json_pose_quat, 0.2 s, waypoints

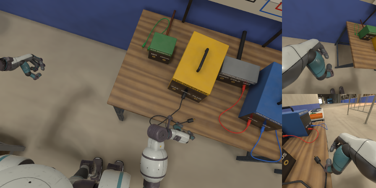R 386 -519 72, 51 -32 -80, -53 -85 1, 19, tips 24 31 133, 25 86 135, 9 54 93. L 541 320 269, -28 -61 -74, -91 -7 40, 13, tips 24 -35 133, 26 -82 135, 9 -55 93. Base. Camera 195 -239 1381, 27 1 -96, 14 -99 3
{"right": {"position": [0.386, -0.519, 0.072], "rotation": [0.090, 0.911, -0.260, 0.307], "gripper": 0.019, "thumb": [0.024, 0.031, 0.133], "index": [0.025, 0.086, 0.135], "middle": [0.009, 0.054, 0.093]}, "left": {"position": [0.541, 0.320, 0.269], "rotation": [0.348, 0.726, -0.587, 0.086], "gripper": 0.013, "thumb": [0.024, -0.035, 0.133], "index": [0.026, -0.082, 0.135], "middle": [0.009, -0.055, 0.093]}, "base": [0.000, 0.000, 0.000]}

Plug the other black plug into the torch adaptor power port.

{"right": {"position": [0.405, -0.531, 0.058], "rotation": [0.092, 0.909, -0.267, 0.306], "middle": [0.009, 0.054, 0.094]}, "left": {"position": [0.542, 0.319, 0.269]}}
